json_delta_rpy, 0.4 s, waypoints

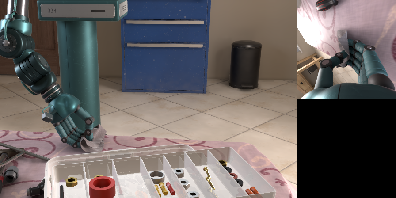R 615 171 444, 6 60 -80, -8 -79 -60, 0, tips 0 -6 142, 35 6 145, 12 8 146, -12 8 146, -35 6 145. Camera 1595 414 886, -95 -6 -31, -7 100 0

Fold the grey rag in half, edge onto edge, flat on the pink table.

{"arm": {"position": {"x": -0.8, "y": -6.4, "z": 1.5}, "rotation": {"roll": -5.8, "pitch": 0.7, "yaw": 0.0}, "grip": 0.25, "thumb": {"thumb_x": 0.0, "thumb_y": -20.5, "thumb_z": 2.4}, "index": {"index_x": 0.0, "index_y": 17.2, "index_z": 1.5}, "middle": {"middle_x": 0.0, "middle_y": 16.5, "middle_z": 0.9}, "ring": {"ring_x": 0.0, "ring_y": 16.5, "ring_z": 0.9}, "little": {"little_x": 0.0, "little_y": 18.0, "little_z": 1.5}}}
